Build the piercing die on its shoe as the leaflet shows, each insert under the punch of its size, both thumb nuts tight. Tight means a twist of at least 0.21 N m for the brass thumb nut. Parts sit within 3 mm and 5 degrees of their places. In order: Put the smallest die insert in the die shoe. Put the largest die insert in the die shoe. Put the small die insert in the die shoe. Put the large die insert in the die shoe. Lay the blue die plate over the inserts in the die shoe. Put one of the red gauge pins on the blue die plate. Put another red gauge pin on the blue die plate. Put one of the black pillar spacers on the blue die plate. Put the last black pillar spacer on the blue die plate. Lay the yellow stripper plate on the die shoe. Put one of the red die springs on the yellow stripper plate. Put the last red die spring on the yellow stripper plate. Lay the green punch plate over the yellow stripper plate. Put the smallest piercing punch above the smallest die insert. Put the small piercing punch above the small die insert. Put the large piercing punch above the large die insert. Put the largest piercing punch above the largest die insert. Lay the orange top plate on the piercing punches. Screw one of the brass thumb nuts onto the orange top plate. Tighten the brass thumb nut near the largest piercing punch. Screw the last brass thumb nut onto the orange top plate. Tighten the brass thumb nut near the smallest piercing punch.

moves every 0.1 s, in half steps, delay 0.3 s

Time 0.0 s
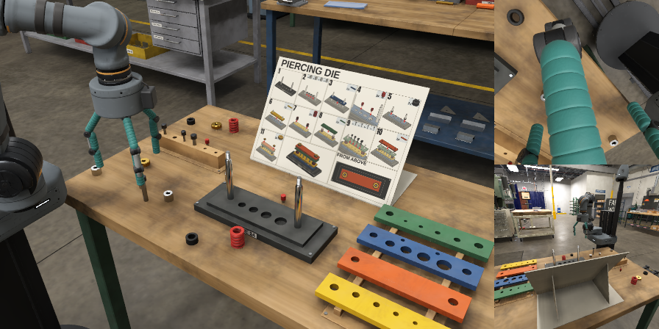C532 R438630455499600500442499418128e382549442

hold
R500494500
R500480500e500482500
R500464500e500464500
R500456500e500456500
R500458500e500458500
R500466500e500460500
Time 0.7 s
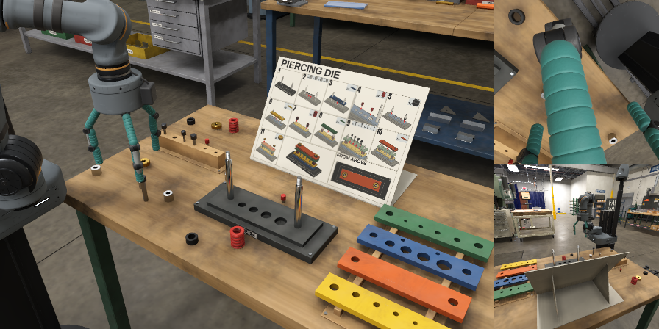C532 R438627455499600500442499418128e382547442

R500482500e500474500
hold
hold
hold
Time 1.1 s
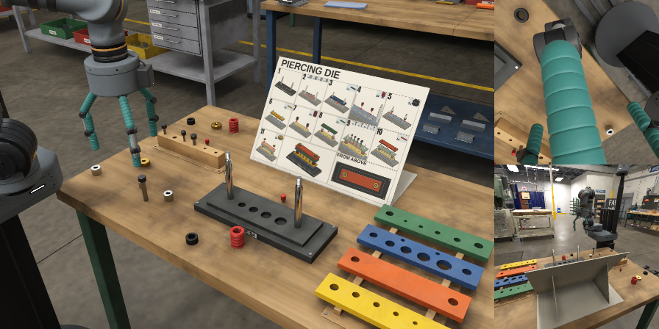C532 R438619455499600500442499418128e382538442

hold
hold
B501500503
B503500508
B506500515
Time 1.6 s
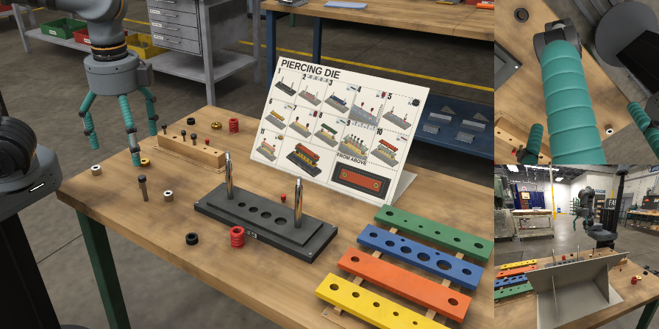C532 R438619455499600500442499418128e382537442

B509500522
B511499529
B514499535
B517499541
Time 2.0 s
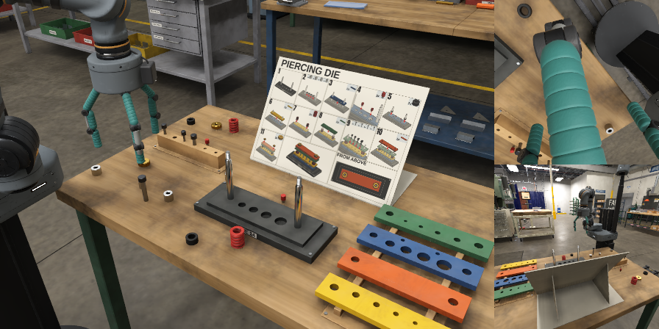C532 R440619457499600500445499416128e383537443

B520497547
B522496553
B525495558
B528494563
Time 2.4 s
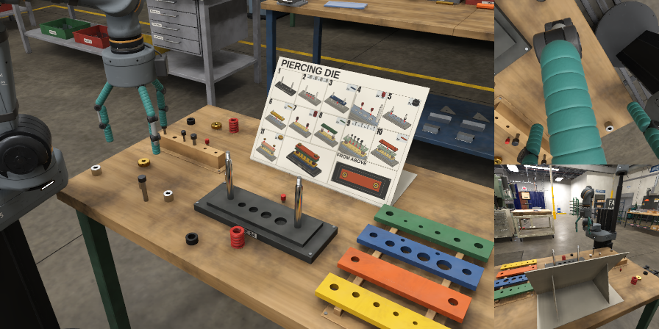C532 R445619466499600499455499411128e390537444

B531492567
B532488571
B534486575
B535484578
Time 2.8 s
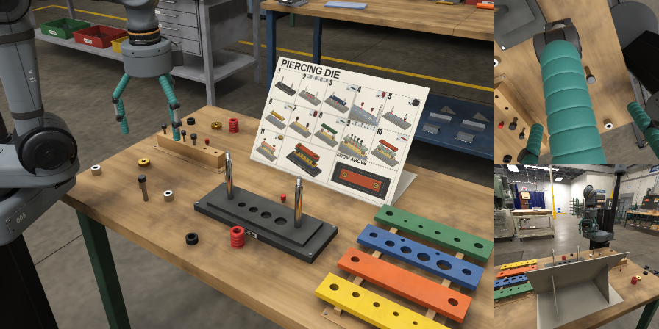C532 R451619478499600499472499404128e401537447

B536481580
B536478583
B535475584
B534473584
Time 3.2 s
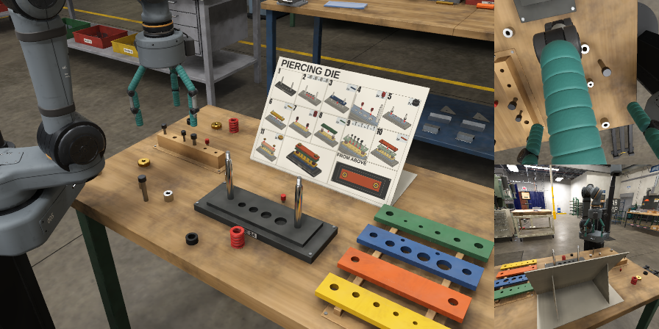C532 R456619490499600499494499400128e413537450

B533470584
B530468585
B528467584
B525467582
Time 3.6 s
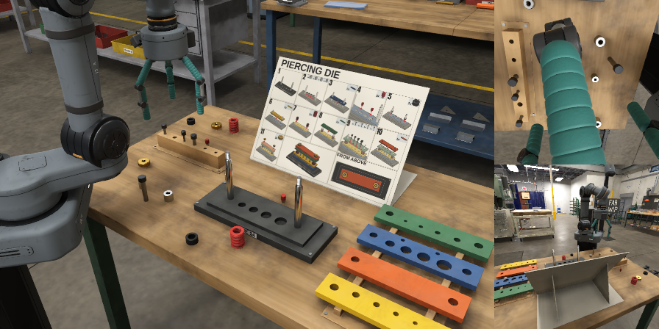C532 R456619501500600499519499402128e425537452

B521466580
B518467577
B516468575
B513469571
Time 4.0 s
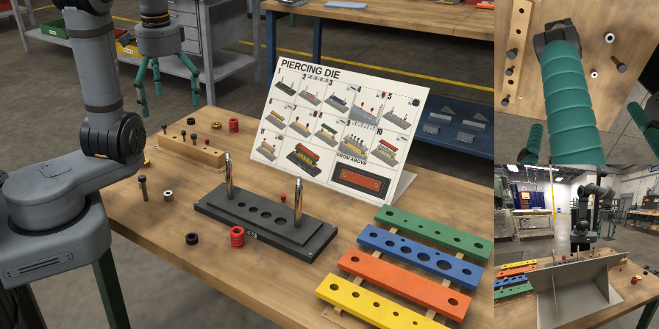C532 R450619508500600499543499410128e433537452

B510471567
B507474562
B505476557
B504478552
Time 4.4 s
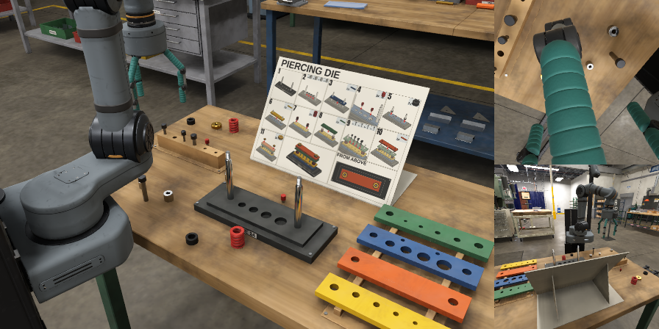C532 R442619509500600499562499422128e438537452

B503481547
B502484541
B501487534
B500490528
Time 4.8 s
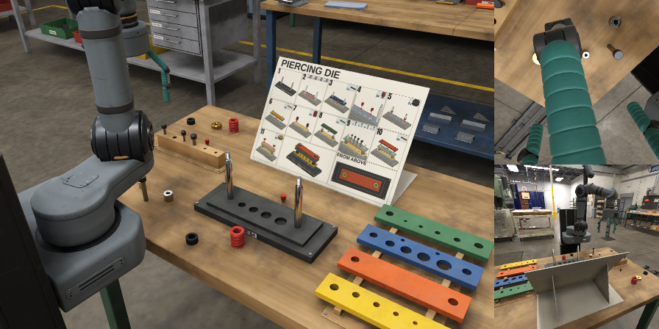C532 R432619508501600499575499433128e439537451

B500492521
B500494515
B500497508
hold
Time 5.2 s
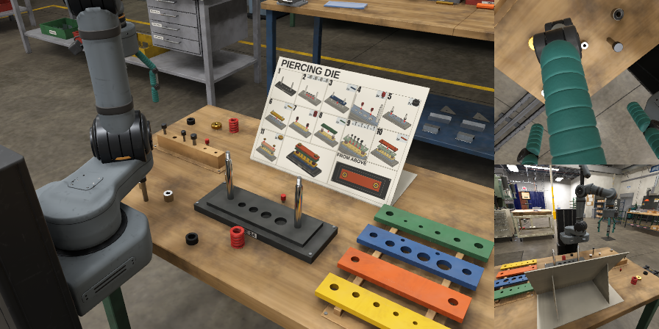C532 R426619506501600499581499441128e438537450

hold
hold
hold
R504508495500496500460
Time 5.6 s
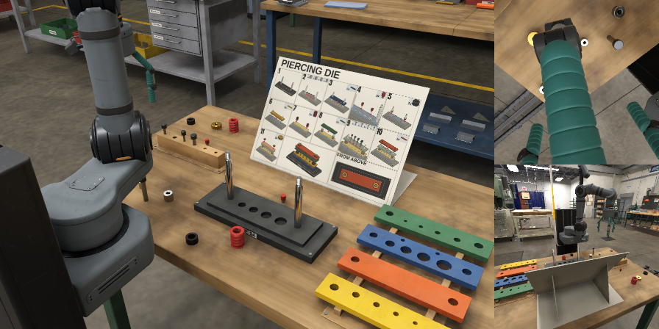C532 R425619506500600499582499443128e438537449

R507522488500490500460
R514544477502482501460
R517566470502476501460
R519586471500478500460
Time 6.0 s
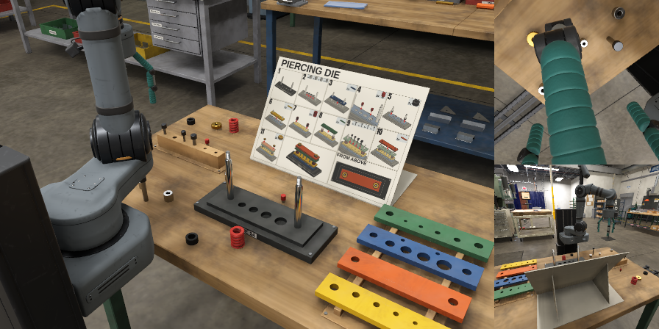C532 R426620505501600499583499445125e438537449

R515598480500482500460
R506598490502490501460
R502586494502496501460
R501562498502500501460
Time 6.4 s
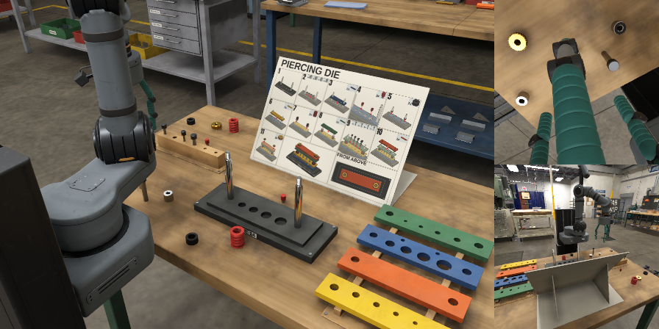C532 R429636499500600499591499458092e440537447

R500538500502500501460
R499516502500500500467
hold
hold
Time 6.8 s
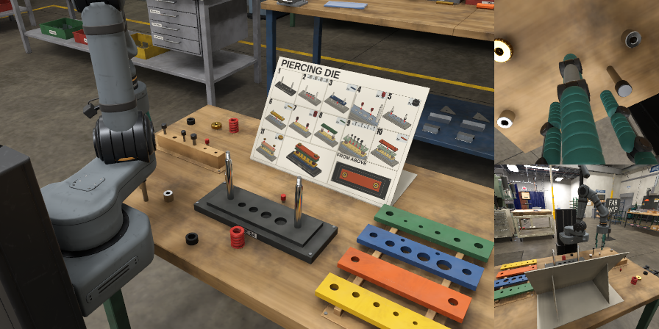C532 R430653498500600500592500461056e439537456

hold
R501508498e508502506
R501520498e507504516
R500534500e501506529
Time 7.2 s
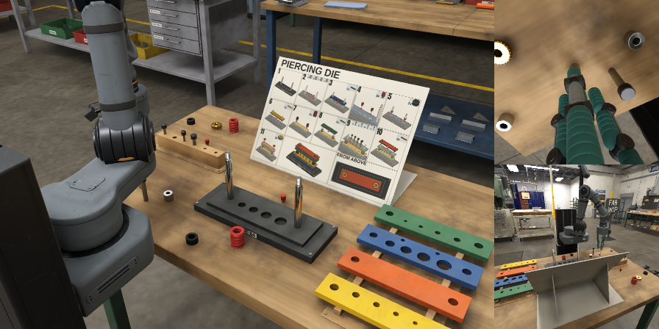C532 R430654498500600500592500462028e438538458

R498544499e499510539
R498544499e499512539
R498536499e500512532
R500528500
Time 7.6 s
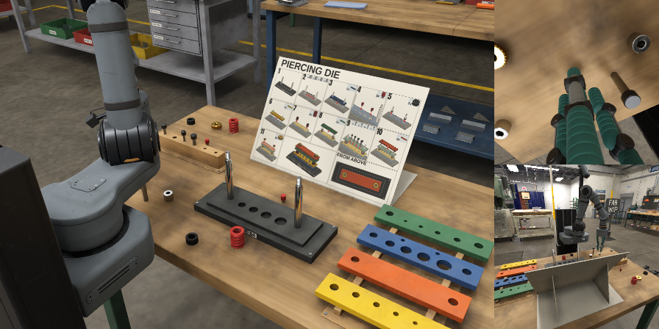C532 R430659498500600500592499462028e439539462

R500520500
R500512500
hold
R500500500502500501500
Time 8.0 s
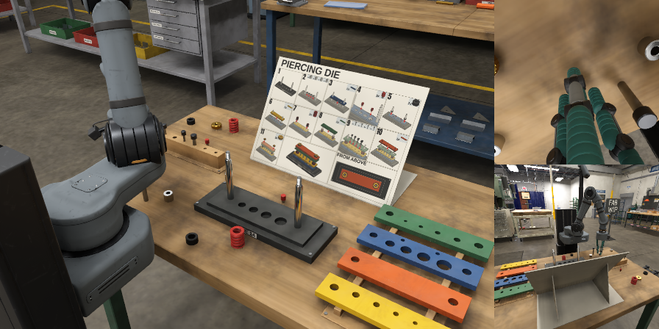C532 R429667498500600499592499462028e438541470

R501498498502500501482
hold
R500500500
hold
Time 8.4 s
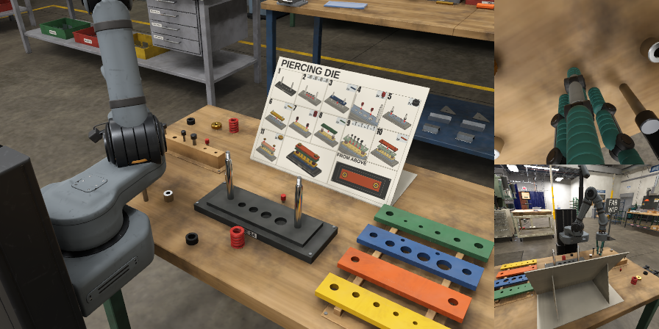C532 R429668498500600500592500462028e438542471

hold
hold
hold
hold
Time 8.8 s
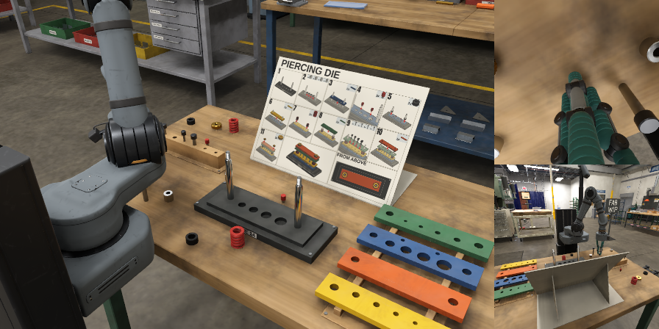C532 R429668498500600500592500462017e438542471

R500488500
R500472500
R500448500e527488451
R503428499e537486435
R515416491497496501500e541486426
R528416485497492501500e540488424
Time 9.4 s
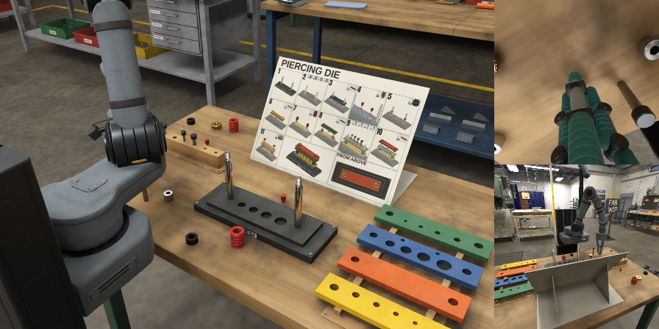C532 R429665498500600500592500462017e439541468

R548426479498488499500e541492426
R566440471498484499500e540494430
R577456465498480499500
R583468461499478497500
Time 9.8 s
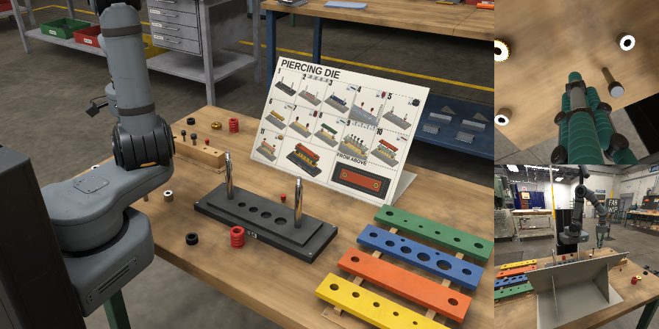C532 R432648496500600501593501464017e447538451

R583472461499478497500
R585470462499476497500
R587470462499476497500
R586472460498478499500
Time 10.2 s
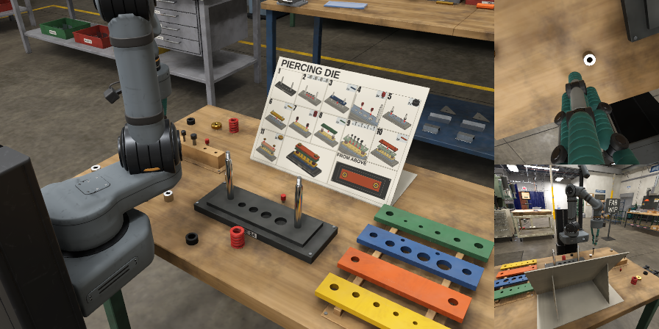C532 R448637489499600501597501478017e455537436

R586472460498478499500
R585472462499478497500
R585472462499478497500
R585476462499478497500
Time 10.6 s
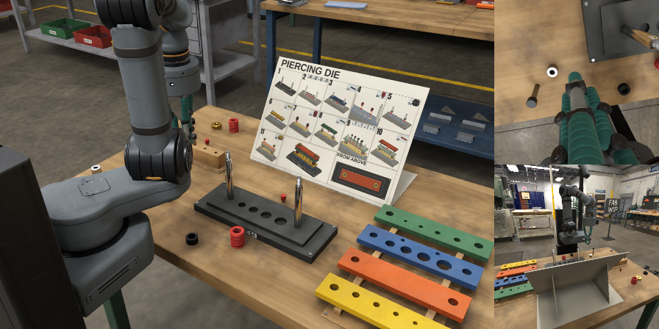C532 R466631481499600501600501495017e460537425

R582490463499478497500
R575512464499480497500
R556544475499486497500
R534574486499490497500
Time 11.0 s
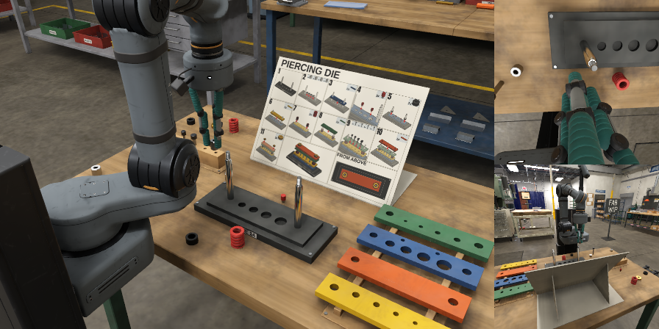C532 R484625472499600501599501511017e462537419

R515590495
R504594500
R500588500
R499580502
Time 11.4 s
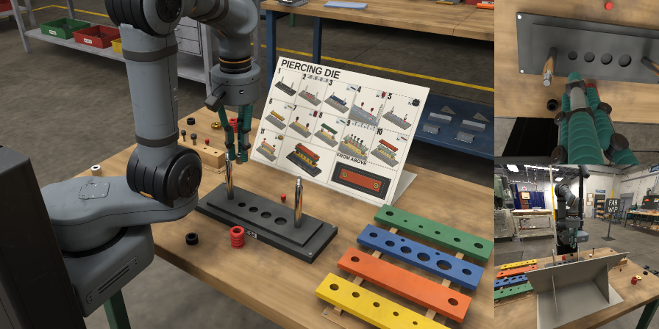C532 R496634466499600500597501523017e467537421

R497560501
R497538501
R497516501
hold
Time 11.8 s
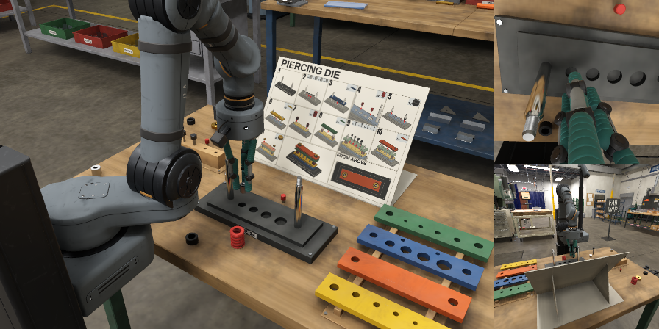C532 R497653466500600499597501524017e473539430

hold
hold
R496504500
R494506500
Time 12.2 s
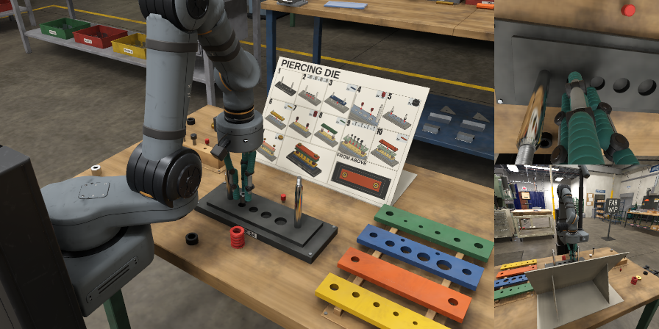C532 R496658466500600500597500524017e475540433

R494508500
R496510500
R500510500e509506499
R500510500
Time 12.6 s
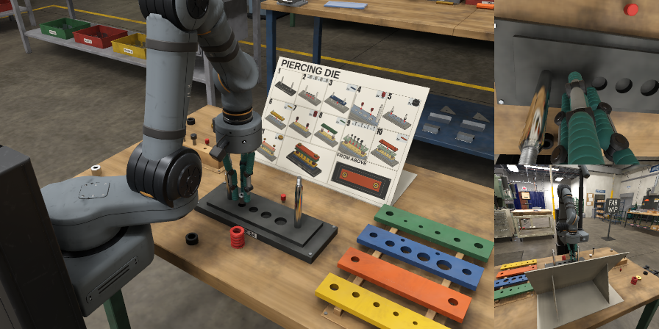C532 R495659466500600500597500523017e475540434

R499510497
R500510500
R499512502
R500512500
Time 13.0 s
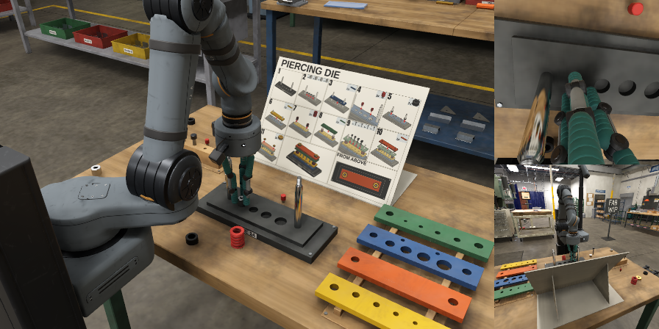C532 R495661466500600500597500524017e476541434

hold
R500500500
hold
hold
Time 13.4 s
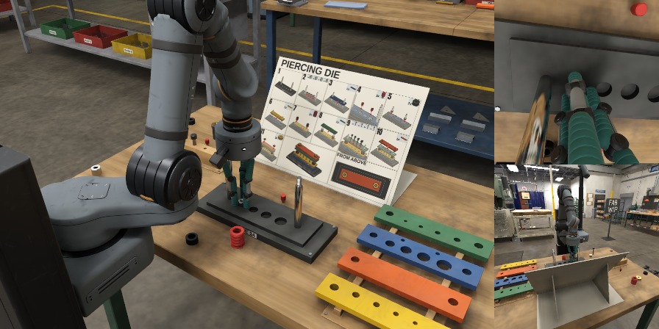C532 R495663466500600500597500524017e477541436

hold
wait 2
R500500500500500500514
R500500500500500500507
hold
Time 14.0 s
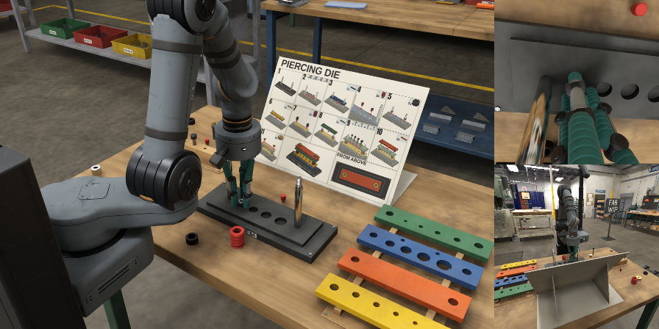C532 R495663466500600500597500524017e477541436

hold
hold
hold
R500488500
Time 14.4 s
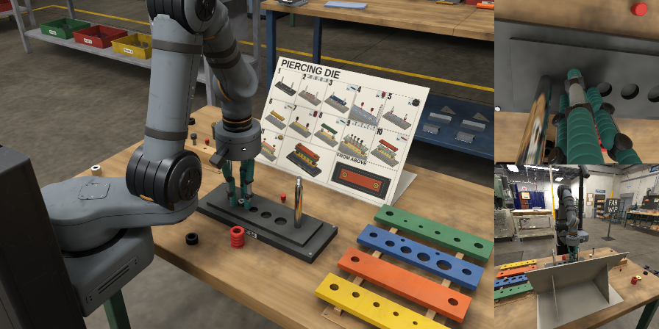C532 R495663466500600500597500524024e477541436

R500472500
R500446500
R498422499
R498406499
R498398499
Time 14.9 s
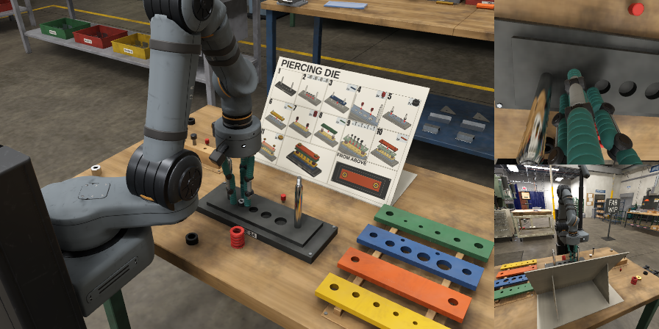C532 R495660466500600500597500524024e476540434

R492398503
R478406511
R453434524
R429468536499500502513
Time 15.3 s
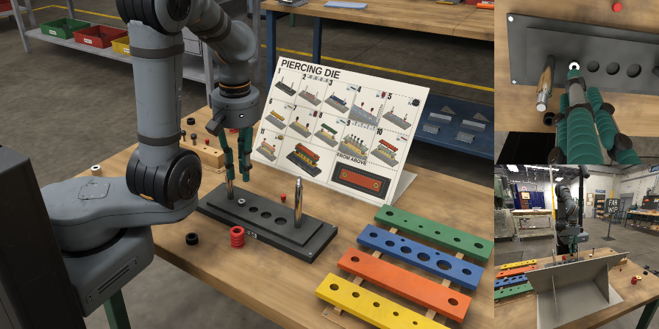C532 R495640466500600501597499524024e468537422

R413500542
R408520544
R405528547
R403528546499502502500
